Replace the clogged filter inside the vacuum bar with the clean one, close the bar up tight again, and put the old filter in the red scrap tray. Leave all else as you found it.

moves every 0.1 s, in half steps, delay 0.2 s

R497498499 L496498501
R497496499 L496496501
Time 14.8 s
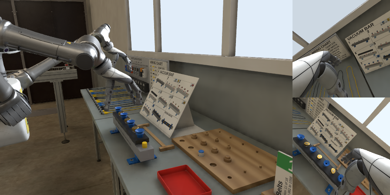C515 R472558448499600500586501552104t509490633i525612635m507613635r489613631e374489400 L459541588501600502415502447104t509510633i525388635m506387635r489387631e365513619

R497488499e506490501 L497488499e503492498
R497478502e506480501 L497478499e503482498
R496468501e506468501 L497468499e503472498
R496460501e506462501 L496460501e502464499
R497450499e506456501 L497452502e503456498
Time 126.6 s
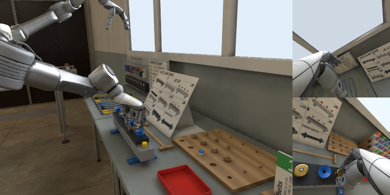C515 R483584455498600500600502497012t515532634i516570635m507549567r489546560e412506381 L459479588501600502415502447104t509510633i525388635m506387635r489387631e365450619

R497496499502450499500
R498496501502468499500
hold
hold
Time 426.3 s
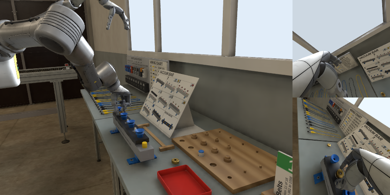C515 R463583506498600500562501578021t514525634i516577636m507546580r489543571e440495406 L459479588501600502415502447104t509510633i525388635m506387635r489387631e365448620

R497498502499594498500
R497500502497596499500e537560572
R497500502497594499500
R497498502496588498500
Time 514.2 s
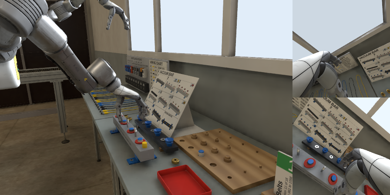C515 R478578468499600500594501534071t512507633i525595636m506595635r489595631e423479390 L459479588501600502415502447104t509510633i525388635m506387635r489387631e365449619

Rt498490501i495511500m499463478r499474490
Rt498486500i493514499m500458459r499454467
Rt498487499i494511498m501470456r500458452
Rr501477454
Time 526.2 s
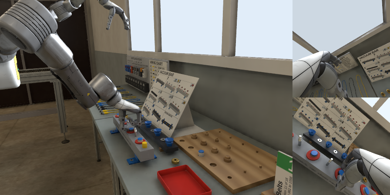C515 R478592468499600500594501534010t517534622i518573624m507547580r489544571e426489391 L459479588501600502415502447104t509510633i525388635m506387635r489387631e365449619

Rt500502499i501495499m500500499r500500499
Ri501494498m500500496r500500497
Rt500503499i501494498
Rm500500497r500500497
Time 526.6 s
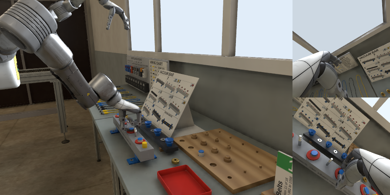C515 R478592468499600500594501534008t517536622i518573624m507547579r489544570e426489391 L459479588501600502415502447104t509510633i525388635m506387635r489387631e365449619

Rm500500497r500500497
Rm500500497r500500497
Rm500500497r500501497
Rm500500498
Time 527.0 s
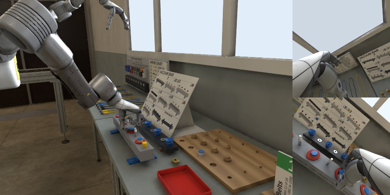C515 R478592468499600500594501534008t517536622i518573624m507547574r489544566e426489391 L459479588501600502415502447104t509510633i525388635m506387635r489387631e365449619

Rm500500498r500501498
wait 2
Ri500496499
Rt500501500i500499500
Rt500499500i500501500
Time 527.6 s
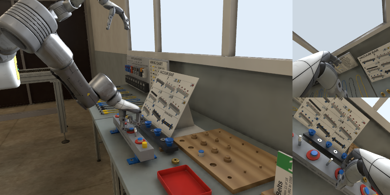C515 R478592468499600500594501534008t517536622i518573624m507547571r489545563e426489391 L459479588501600502415502447104t509510633i525388635m506387635r489387631e365449619

hold
Rt500499500i500501500
Rt500498500i500501500
Rt499495500i499503500m500500502r500499502
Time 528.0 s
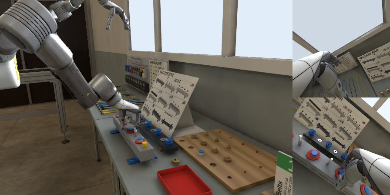C515 R478592468499600500594501534010t517535622i518574624m507547571r489545563e426489391 L459479588501600502415502447104t509510633i525388635m506387635r489387631e365449619

Rt499493500i500504500m500500504r500499503
Rt499494500i500502500r500499503
Ri500499500
Rm500500501r500500501
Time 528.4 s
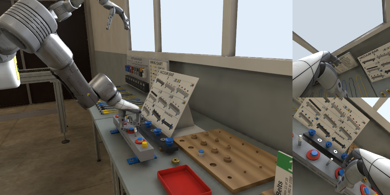C515 R478592468499600500594501534018t516528622i517577624m507547575r489544566e426489391 L459479588501600502415502447104t509510633i525388635m506387635r489387631e365449619

Rt500499500i500498500m500500503r500500503
Rm500500504r500500504
hold
Rm500500502
Rr500500501
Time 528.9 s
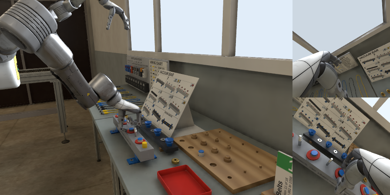C515 R478592468499600500594501534018t516527622i517575624m507547579r489544570e426489391 L459479588501600502415502447104t509510633i525388635m506387635r489387631e365449619

R497492499
R497488499
R497484499
R500482500
R500482500
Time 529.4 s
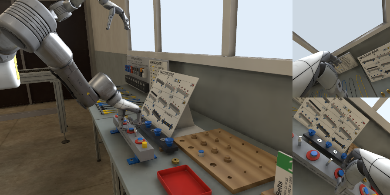C515 R478590468499600500594501534018t516527622i517575624m507547580r489544571e426488391 L459479588501600502415502447104t509510633i525388635m506387635r489387631e365449619

R498486501
hold
hold
hold
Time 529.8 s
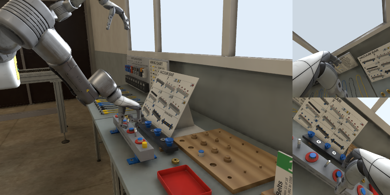C515 R478588468499600500594501534018t516527622i517575624m507547580r489544571e425486391 L459479588501600502415502447104t509510633i525388635m506387635r489387631e365449619

Rt500499501i500501502
Rt499494506i499509507
Rt496481511i498523511
Rt494470510i499531508
R498496501t495472504i500526502
hold
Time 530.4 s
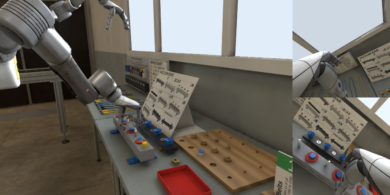C515 R478588468499600500594501534048t512509634i515599635m507547580r489544571e425486391 L459479588501600502415502447104t509510633i525388635m506387635r489387631e365449619

Rt499492498
hold
hold
Rt500502501i500497501
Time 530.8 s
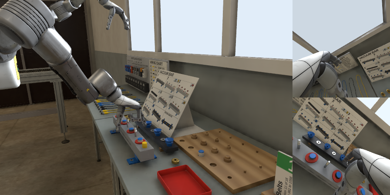C515 R478588468499600500594501534073t509491633i516612634m507547580r489544571e425486391 L459479588501600502415502447104t509510633i525388635m506387635r489387631e365449619

Rt501508501i500491501
Rt502511501i501488501
Rt502512500i500488500
Rt502510500i500490500
Rt502510500i500490500
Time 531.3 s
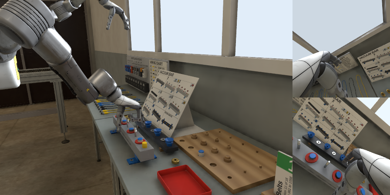C515 R478588468499600500594501534058t510500634i516601635m507547580r489544571e425486391 L459479588501600502415502447104t509510633i525388635m506387635r489387631e365449619

Rt502510500i500489500
Rt502511500i500489500
Rt502510500i500489500
Rt501509500i500489500
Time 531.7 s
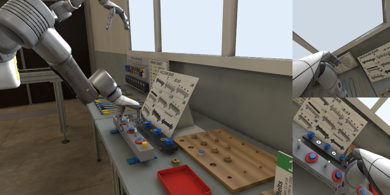C515 R478588468499600500594501534039t512512634i516588635m507547580r489544571e425486391 L459479588501600502415502447104t509510633i525388635m506387635r489387631e365449619

Rt501508500i500493500
Rt501507500i500495500
Rt499497500i500498500
Rt500502499i501493499m500500498r500500498
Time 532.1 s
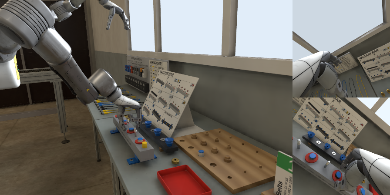C515 R478588468499600500594501534022t514523634i516576635m507547580r489544571e425486391 L459479588501600502415502447104t509510633i525388635m506387635r489387631e365449619

Rt500501500i500499500m500500501r500499500
Rt501504500i500499500m500500501r500500501
Rt500503501
Rt500501500i500498500
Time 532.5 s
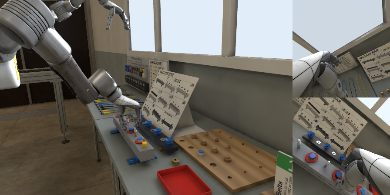C515 R478588468499600500594501534018t514525634i517573635m507547579r489543570e425486391 L459479588501600502415502447104t509510633i525388635m506387635r489387631e365449619

Ri499501500
Rt500501500i499500500
Rt500506499i500496499m500500499r500500498
Rt500499500i500501500r500499500
Rt500499500i500501500m500500501
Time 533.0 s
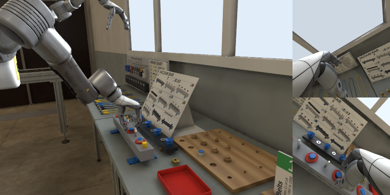C515 R478588468499600500594501534017t515527634i516573635m507547580r489544572e425486391 L459479588501600502415502447104t509510633i525388635m506387635r489387631e365449619

Rt500499501m500500501r500500501
hold
Rt500501500
Rt501503500i500497500
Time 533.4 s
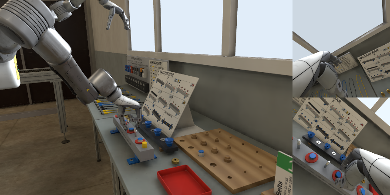C515 R478588468499600500594501534015t515528634i516573635m507547580r489543572e425486391 L459479588501600502415502447104t509510633i525388635m506387635r489387631e365449619

Rt501505500i500496500
hold
Ri500496500
Rt500504499i500497499m500500499r500500499
Rt500500499i500501500
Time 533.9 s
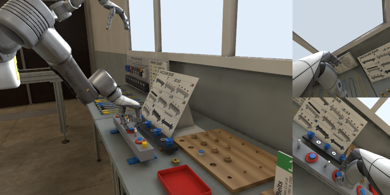C515 R478588468499600500594501534009t516533634i517570635m507547580r489543572e425486391 L459479588501600502415502447104t509510633i525388635m506387635r489387631e365449619

Rt500500499i500501500m499500500r500499500
Rt500503499i500497499m500500499r500500499
Rt500505499i500495499m500500497r500500497
hold
